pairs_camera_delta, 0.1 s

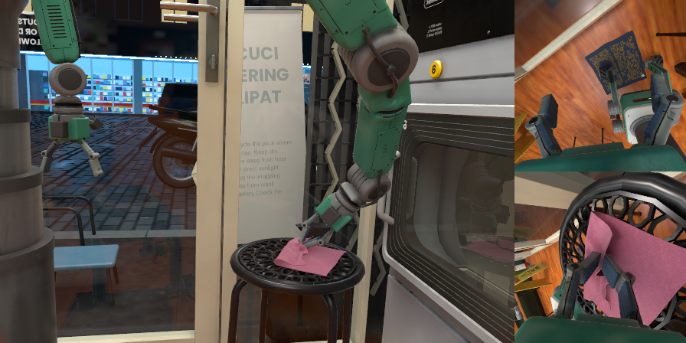R 116 168 998, -60 69 40, 66 71 -23, 3. L -435 7 965, -4 99 16, 98 6 -17, 116. Base. Camera 811, 4 -99 -16

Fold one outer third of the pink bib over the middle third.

R: position x=+0 y=+0 z=+0 rotation rx=+0.0 ry=+0.0 rz=+0.1 grip=+11 | L: rotation rx=+0.0 ry=+0.0 rz=-0.1 | base forward=+0 left=+0 turn_left=+0.0
